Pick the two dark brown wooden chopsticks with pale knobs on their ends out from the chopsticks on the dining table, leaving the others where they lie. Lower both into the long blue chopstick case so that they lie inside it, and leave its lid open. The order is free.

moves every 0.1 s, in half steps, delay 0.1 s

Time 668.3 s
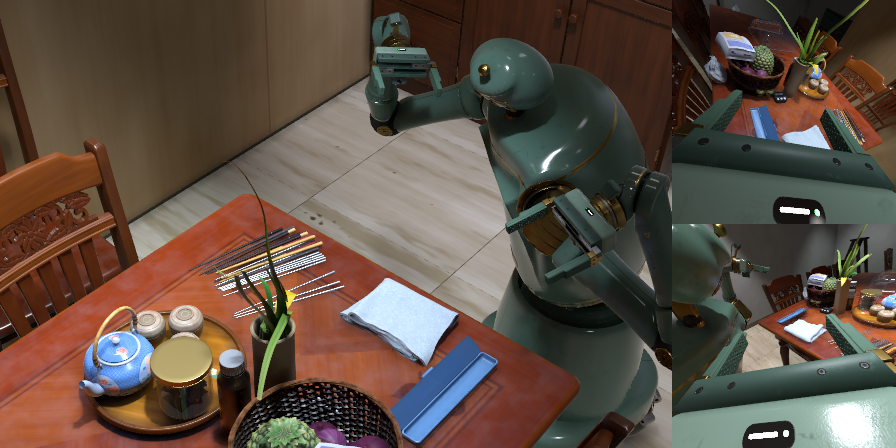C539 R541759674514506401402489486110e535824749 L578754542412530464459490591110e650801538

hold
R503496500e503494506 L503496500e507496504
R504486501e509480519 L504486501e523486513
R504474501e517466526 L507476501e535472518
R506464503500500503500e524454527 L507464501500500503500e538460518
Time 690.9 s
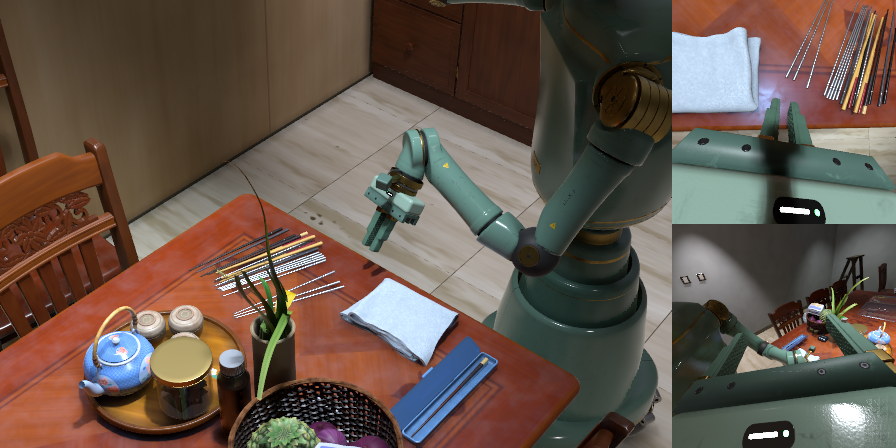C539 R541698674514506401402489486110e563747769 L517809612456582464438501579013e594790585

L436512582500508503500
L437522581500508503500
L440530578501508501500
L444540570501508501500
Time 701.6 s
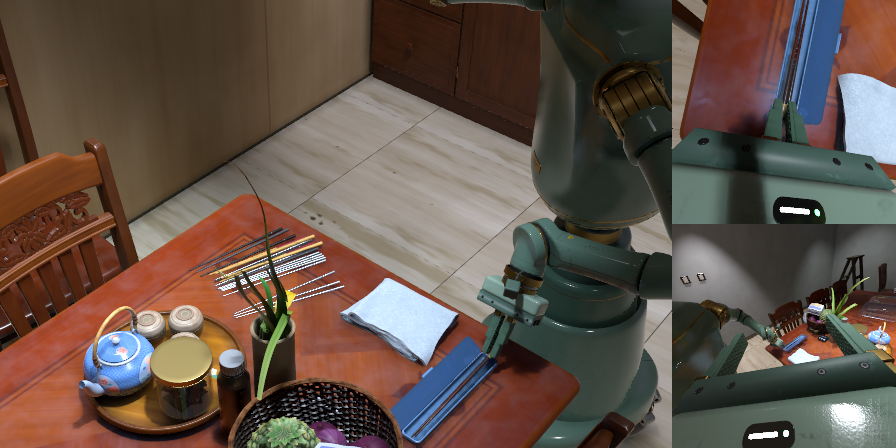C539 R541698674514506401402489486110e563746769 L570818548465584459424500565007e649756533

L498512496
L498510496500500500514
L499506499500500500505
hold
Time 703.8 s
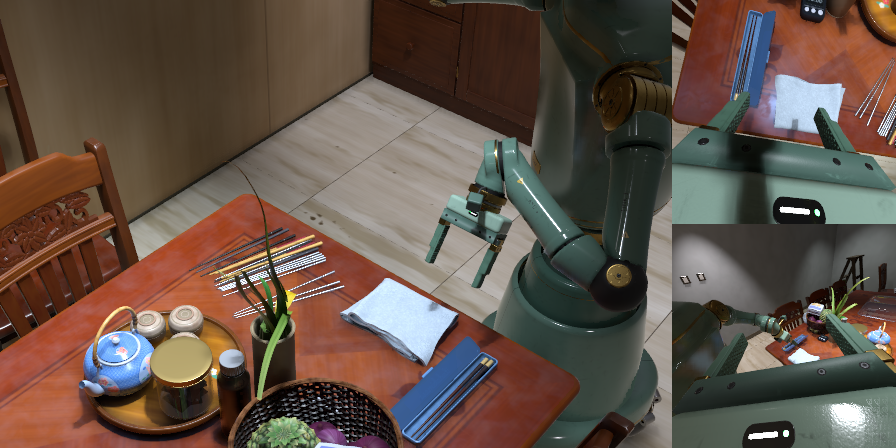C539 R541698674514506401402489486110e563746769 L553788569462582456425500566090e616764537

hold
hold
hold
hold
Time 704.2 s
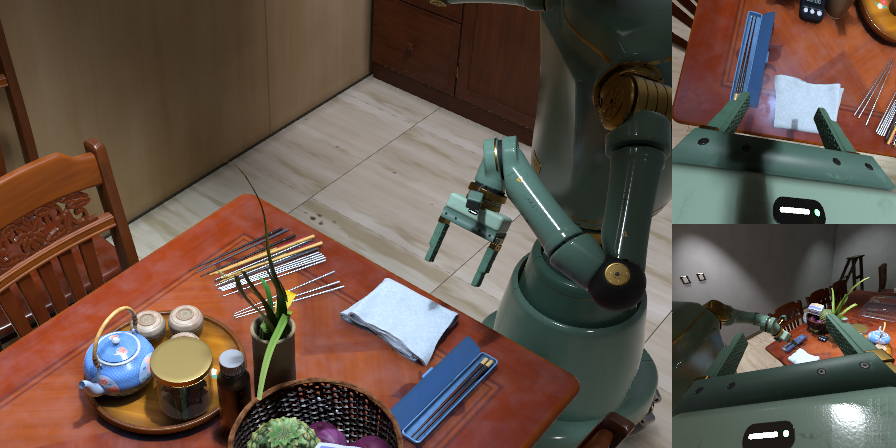C539 R541698674514506401402489486110e563746769 L553788569462582457425500566090e615764537

hold
hold
hold
hold
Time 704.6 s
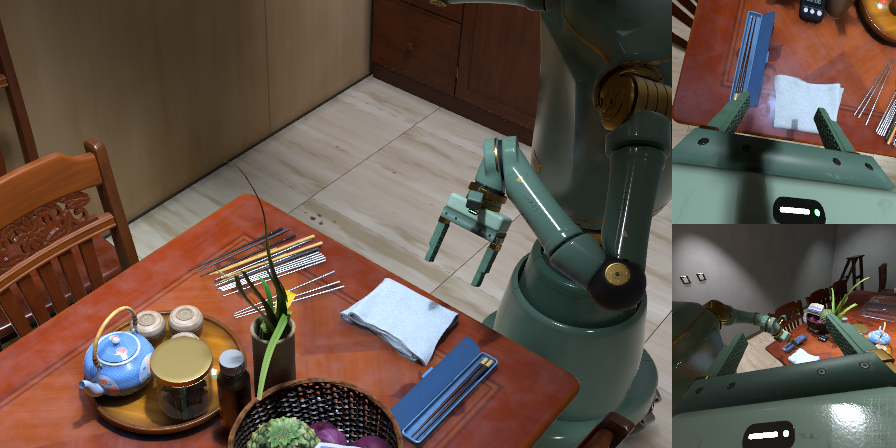C539 R541698674514506401402489486110e563746769 L553788569462582457425500566090e615764537

done
